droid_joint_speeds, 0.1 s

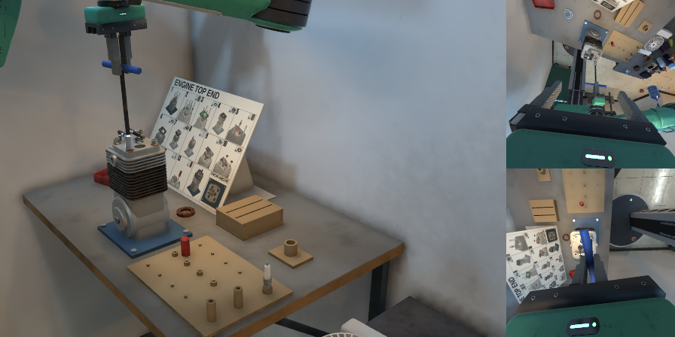R joints 74 39 -80 138 81 -100 13, 359 -122 392, 0 -1 -100, -100 9 0, 13. L joints 112 -3 -119 50 -27 103 -135, 603 -61 559, -55 -7 -83, -1 -100 9, 110. Torso joints 820. Base. Camera -347 -987 610, 74 56 -38, 60 -80 -1

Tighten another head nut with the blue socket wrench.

[-0.08, -0.01, 0.07, 0.00, -0.02, -0.07, 2.21, 0.93, 0.00, 0.00, 0.00, 0.00, 0.00, 0.00, 0.00, 0.00, 0.000, 0.000, 0.000, 0.00]
